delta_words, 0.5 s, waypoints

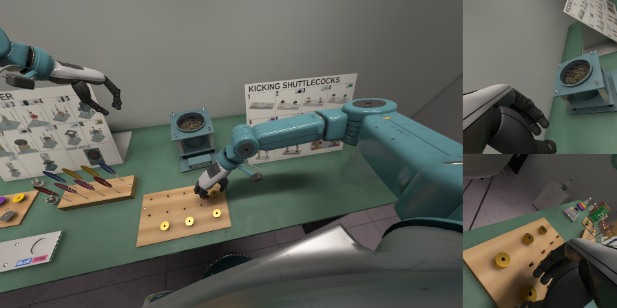R -58 490 212, 0 100 0, -93 0 -38, 38, tips 15 20 124, 21 73 126, 4 73 125. L -358 279 384, 0 100 0, -57 0 -82, 19, tips 15 -30 125, 21 -64 126, 4 -64 125. Base. Head -19 53. Camera 532, 0 80 60, 100 0 0

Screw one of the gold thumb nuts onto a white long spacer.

R down 9 away 1 ccw 7 open 1t500500500i500500500m500499501 L right 0 tipaway 0 open 1t500500500i500500500m500500500 B500500500 E501500
